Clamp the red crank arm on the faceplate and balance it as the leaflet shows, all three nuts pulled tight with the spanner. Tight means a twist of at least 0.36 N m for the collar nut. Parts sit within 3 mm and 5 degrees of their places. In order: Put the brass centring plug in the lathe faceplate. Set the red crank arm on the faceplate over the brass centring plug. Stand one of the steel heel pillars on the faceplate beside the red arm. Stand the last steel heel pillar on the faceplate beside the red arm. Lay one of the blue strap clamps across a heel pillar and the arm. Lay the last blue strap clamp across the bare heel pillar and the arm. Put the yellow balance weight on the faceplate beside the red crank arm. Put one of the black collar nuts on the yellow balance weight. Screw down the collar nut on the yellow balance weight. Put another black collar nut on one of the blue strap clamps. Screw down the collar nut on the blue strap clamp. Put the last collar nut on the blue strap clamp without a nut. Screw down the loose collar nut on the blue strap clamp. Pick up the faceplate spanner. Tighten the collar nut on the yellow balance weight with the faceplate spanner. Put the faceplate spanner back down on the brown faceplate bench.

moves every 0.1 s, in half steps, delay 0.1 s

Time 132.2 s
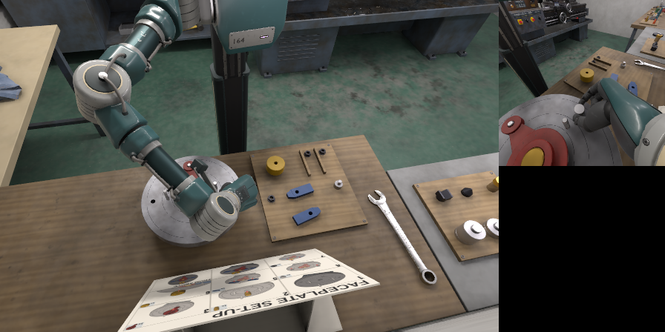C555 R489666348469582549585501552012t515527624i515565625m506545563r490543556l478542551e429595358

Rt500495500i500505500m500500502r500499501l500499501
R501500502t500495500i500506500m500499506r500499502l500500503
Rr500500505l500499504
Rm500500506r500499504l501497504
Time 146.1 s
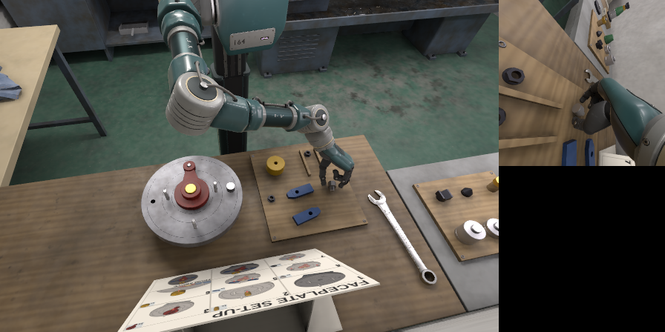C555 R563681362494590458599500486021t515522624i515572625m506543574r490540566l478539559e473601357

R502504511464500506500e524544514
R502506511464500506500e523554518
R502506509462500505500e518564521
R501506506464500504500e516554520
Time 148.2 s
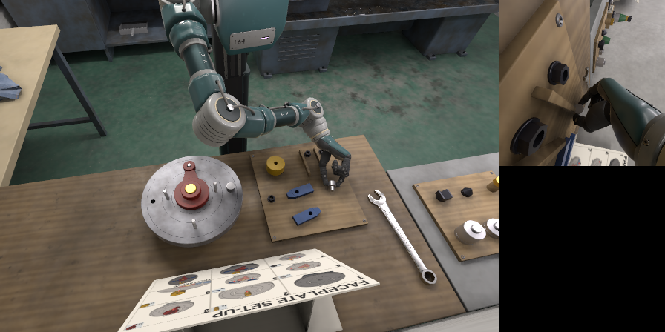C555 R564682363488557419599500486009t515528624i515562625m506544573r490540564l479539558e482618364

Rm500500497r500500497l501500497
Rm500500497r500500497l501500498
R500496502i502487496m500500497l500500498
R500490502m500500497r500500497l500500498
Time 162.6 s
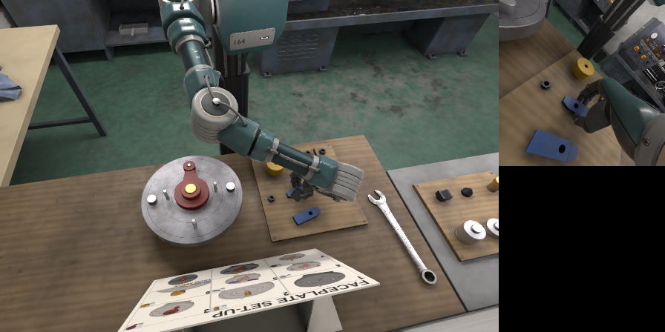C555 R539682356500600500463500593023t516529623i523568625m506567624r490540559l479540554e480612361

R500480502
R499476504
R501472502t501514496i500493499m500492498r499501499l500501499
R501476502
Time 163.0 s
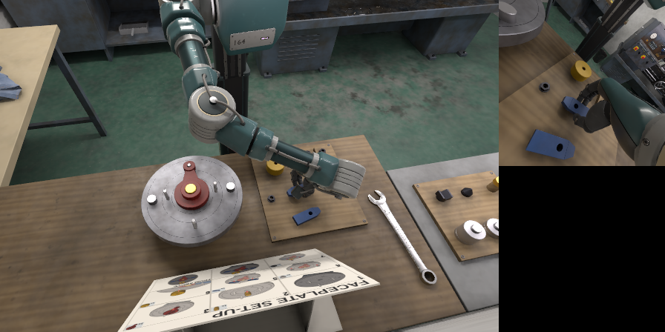C555 R539678355500600500463500593023t516529623i523567625m506567625r491541557l479540552e479611360

hold
Rr500502499
hold
hold
R495476503e495482495
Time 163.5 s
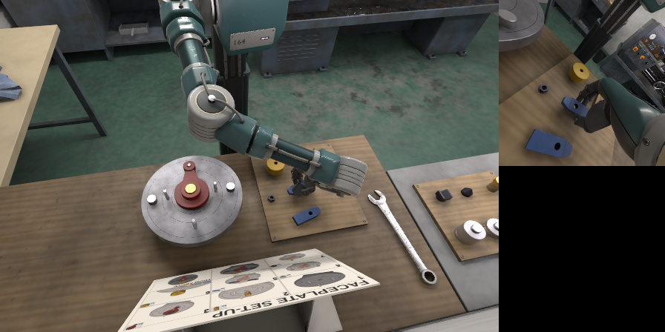C555 R539676355500600500463500593023t516529623i524567625m507567625r490543556l478541551e478610360

R487452501
R466444496500504500500
R444448493
R420456490501506502500e422474482
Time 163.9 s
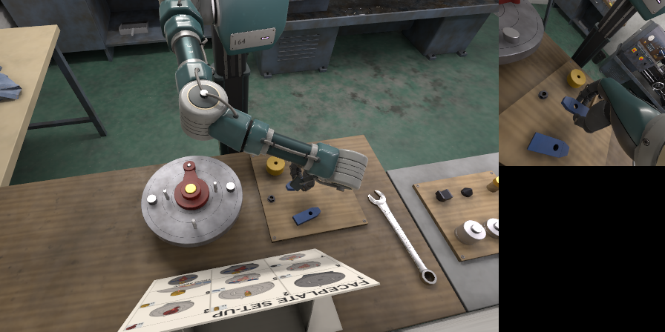C555 R534667355500600500464500593023t516529623i524567625m507567625r490543556l478541551e469604356

R408462489501508502500e407474486
R402466487502508500500e403480492
R402466487502508500500e406484499
R405468486501508502500e410486506
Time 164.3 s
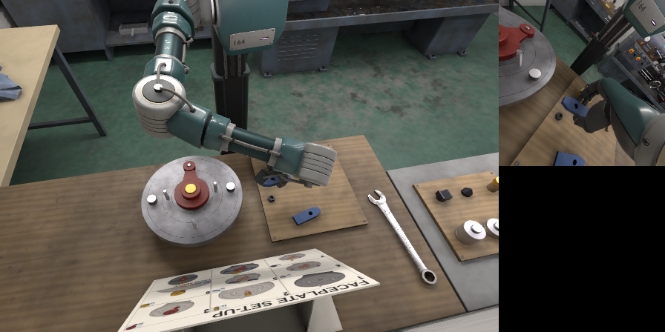C555 R514659351500600501469499595023t516529623i524567625m507567625r490543556l478541551e448599355

R405468486501508502500e413484511
R404468488502506500500e414480515
R408468489502506500500
R424478492501506502500
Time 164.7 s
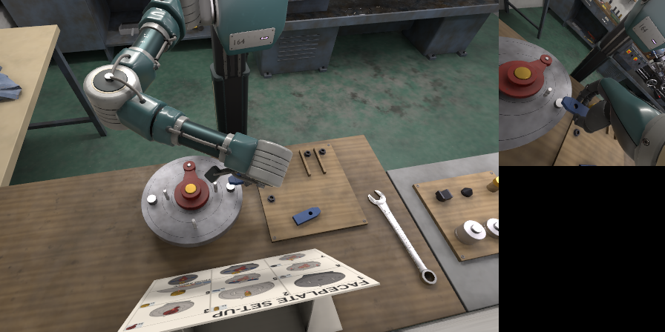C555 R492653348500600502474498597023t516529623i524567625m507567625r490543556l478541551e429595358

R444490493501506502500e460484513
R468508497e478480507
R486518499t502514496e493490503
R496514501
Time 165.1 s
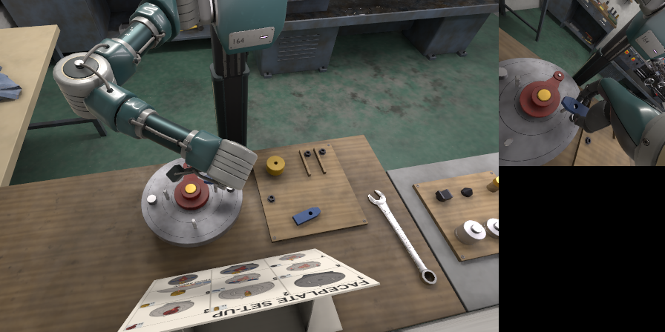C555 R482652347500600502478498597023t516529623i524567625m507567625r490543556l478541551e423592360

R500504502
hold
hold
hold
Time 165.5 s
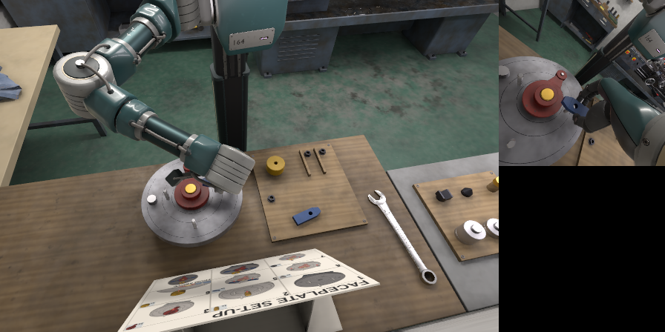C555 R481654346499600503478497597023t516529623i524567625m507567625r490543556l478541551e422592360

R501504504501502496500
R501508504503504495500
R501512502503504495500
R503512503
R501518504
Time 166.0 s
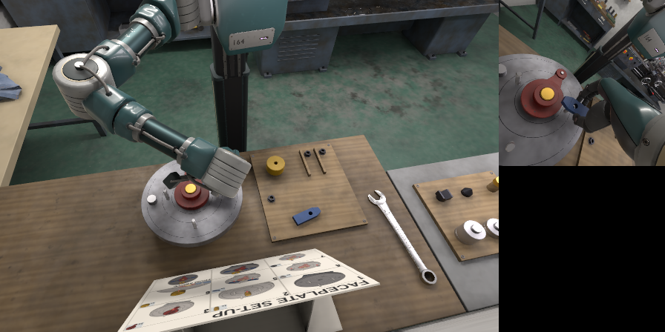C555 R481656346503600505480496598023t516529623i524567625m507567625r490543556l478541551e421594360

R501524502
R501524502
R501518502
R501508504
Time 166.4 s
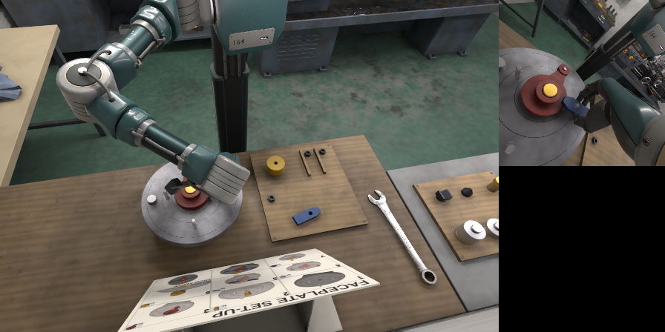C555 R481661347503600505480496598023t516529623i524567625m507567625r490543556l478541551e422597360

hold
R501498502
hold
R501500502t501511497i499495499m499494497
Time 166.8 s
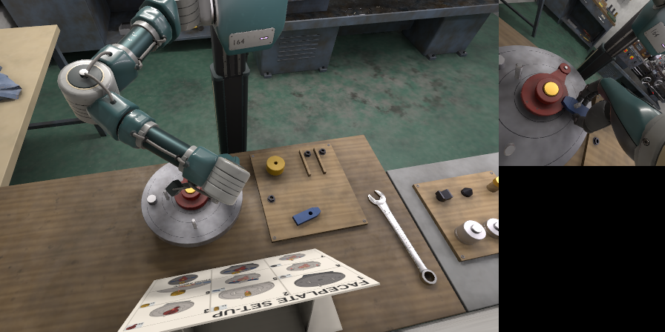C555 R481662347503600504480496598023t516529623i524567625m507567625r490543556l478541551e422597360

Rt500504499i500498499m500498499
Rt500499500i500501500m500501500
Rt500499500i500501500m500501500
Rt500498500i500502500m500502500
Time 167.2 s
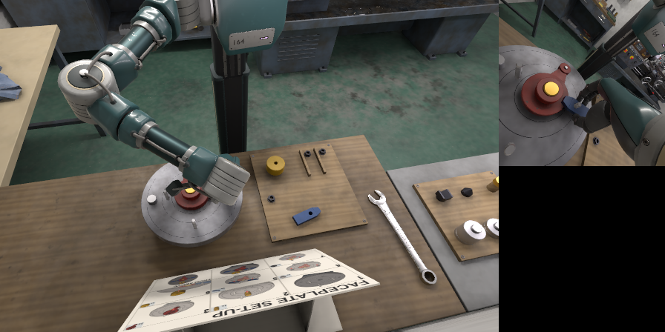C555 R481662347503600504480496598025t516527624i524568625m506568625r490543556l478541551e422597360

Rt500498500i500502500m500502500
Rt500494500i500505500m500505500r500499501l500499501
Rm500505500r500499502l501498503
Rt499495501r500498506l500498505
Rr500499504
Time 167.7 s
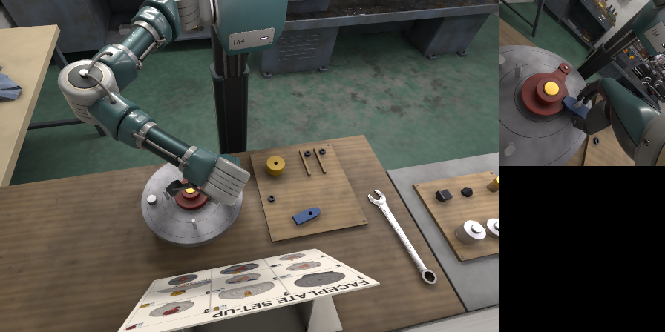C555 R481662347503600504480496598035t516522624i524573625m506573625r490542557l478540552e422597360

Rr500499507
Rl501500502
R501496502r500499503
R501480502500502500500r500500501l500500502
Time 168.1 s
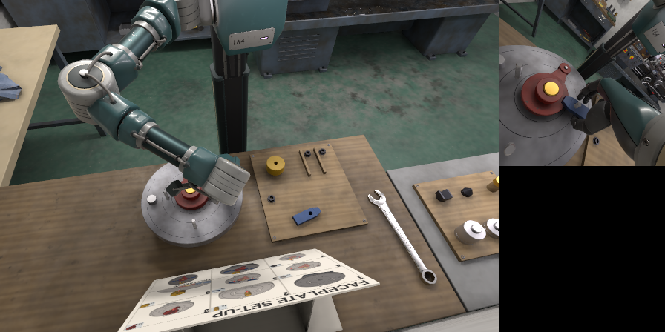C555 R481662347503600505480496598039t515520625i524574625m506574625r490541565l479539557e422597360

R506462501500506500500r500500501l500500502
R514456501500518502500
R523462499500530502500t500499500i500501500m500501500
R529476499498536500500e496488501
